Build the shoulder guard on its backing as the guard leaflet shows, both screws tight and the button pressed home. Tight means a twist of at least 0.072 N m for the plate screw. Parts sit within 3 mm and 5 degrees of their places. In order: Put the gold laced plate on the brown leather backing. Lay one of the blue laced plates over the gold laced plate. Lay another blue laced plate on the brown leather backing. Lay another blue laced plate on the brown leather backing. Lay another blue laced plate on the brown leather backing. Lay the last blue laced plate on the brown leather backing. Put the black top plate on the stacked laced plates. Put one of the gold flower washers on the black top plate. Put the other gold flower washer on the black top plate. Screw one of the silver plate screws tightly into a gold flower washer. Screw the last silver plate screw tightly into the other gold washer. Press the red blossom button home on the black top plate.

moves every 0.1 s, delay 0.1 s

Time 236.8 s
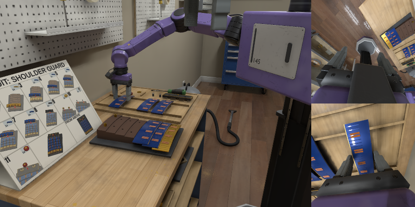C522 R461611544500600500406500535062e533517560 L526512379500600499464500593094e610456381

hold
hold
hold
R500500500500500500482
hold
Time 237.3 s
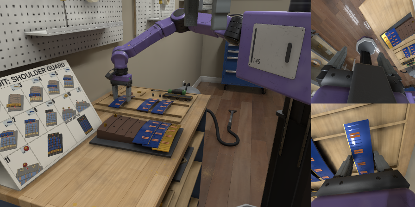C522 R461611544500600500406500535062e533517560 L526512379500600499464500593094e610456381

hold
hold
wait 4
R501490499
R501481497
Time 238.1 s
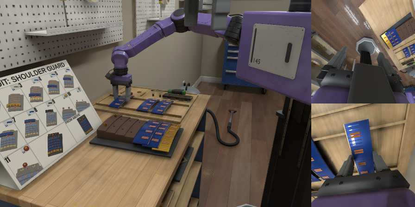C522 R461611544500600500406500535056e533517560 L526512379500600499464500593094e610456381

R502473493
R505472487
R507475477500499500500
R510479468
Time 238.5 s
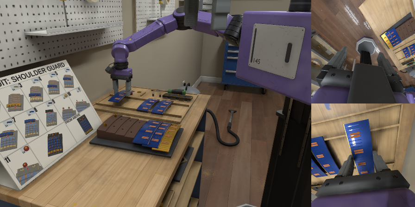C522 R462603541499600500406500535056e535514562 L526512380500600499464500593094e610456381

R513485459
R515488452499499499500
R516492447
R516494444
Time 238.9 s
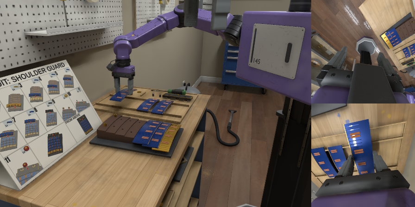C522 R466597526500600500406500534056e536511562 L526512380500600499464500593094e610456381

R517496445500499500500
R516497447
R516499450
R515500451499499500500
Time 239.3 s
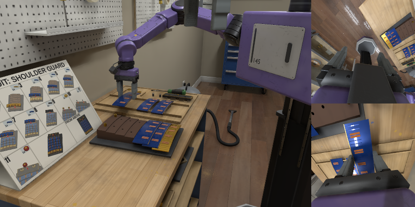C522 R472596507500600500406500533056e532507557 L526512379500600499464500593094e610456381

R515500452
R515499451499498500500
R515499451
R514501451
